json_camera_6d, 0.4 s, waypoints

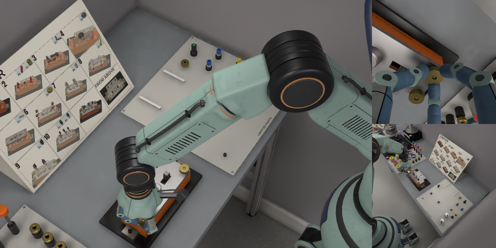R -98 219 1172, 0 59 81, -49 71 -51, 18, tips 0 -16 146, 15 9 146, -15 9 146. Base. Camera 1153, 0 -58 -81
{"arm": {"position": [-0.098, 0.219, 1.172], "rotation": [0.874, 0.394, -0.283, -0.486, 0.707, -0.514], "gripper": 0.018, "thumb": [0.000, -0.016, 0.146], "index": [0.015, 0.009, 0.146], "middle": [-0.015, 0.009, 0.146]}, "base": [0.000, 0.000, 0.000]}

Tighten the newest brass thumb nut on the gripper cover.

{"arm": {"position": [-0.098, 0.218, 1.172], "rotation": [0.178, 0.799, -0.575, -0.984, 0.142, -0.107], "gripper": 0.017, "thumb": [0.000, 0.009, 0.131], "index": [-0.017, -0.009, 0.121], "middle": [0.017, -0.010, 0.120]}, "base": [0.000, 0.000, 0.000]}
